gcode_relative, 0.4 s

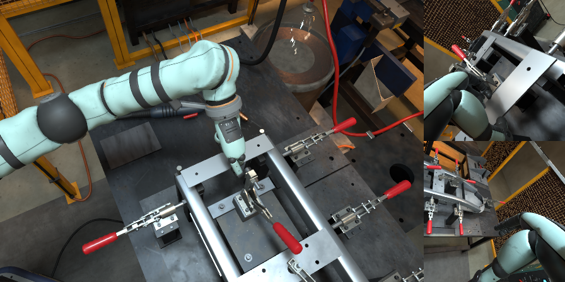R 401 61 529, 0 0 -100, 100 0 0, 81, tips 13 -10 103, 18 89 104, 3 89 105. L 574 536 222, 5 2 -100, -69 72 -2, 20, tips 13 -16 91, 14 -61 91, 6 -37 53. Camera 598 265 790, -11 47 -88, 95 30 4

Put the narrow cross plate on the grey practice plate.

T1 G91 G1 X0.3 Y0.1 Z-0.1
T2 G91 G1 X-6.2 Y3.6 Z7.4 A0.0 B0.0 C0.0 S4.9
